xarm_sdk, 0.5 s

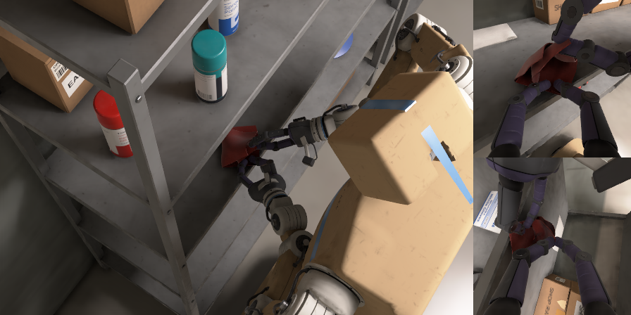R 369 -100 1031, 72 59 -37, 28 24 93, 0, tips 0 -3 147, 0 8 149. L 374 -77 963, 77 -46 -44, -52 -86 -1, 4, tips 0 11 146, 0 -10 147. Camera 8 523 2578, 23 -34 -91, -83 -56 0
right.set_servo_cartesian([369.0, -100.2, 1030.8, 111.7, 0.4, 129.8])
right.set_gripper_position(0)
right.move_thumb(0.0, -2.9, 146.9)
right.move_index(0.0, 7.9, 148.7)
left.set_servo_cartesian([374.2, -77.0, 962.7, -179.2, -63.9, -31.8])
left.set_gripper_position(26)
left.move_thumb(0.0, 10.5, 145.7)
left.move_index(0.0, -9.9, 146.5)

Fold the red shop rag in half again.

right.set_servo_cartesian([374.5, -93.1, 1039.0, 116.3, 0.0, 130.3])
right.set_gripper_position(1)
right.move_thumb(0.0, 13.1, 137.9)
right.move_index(0.0, -18.1, 134.7)
left.set_servo_cartesian([374.5, -76.8, 961.3, -179.1, -63.8, -31.9])
left.set_gripper_position(25)
left.move_thumb(0.0, 10.6, 145.4)
left.move_index(0.0, -10.2, 146.7)
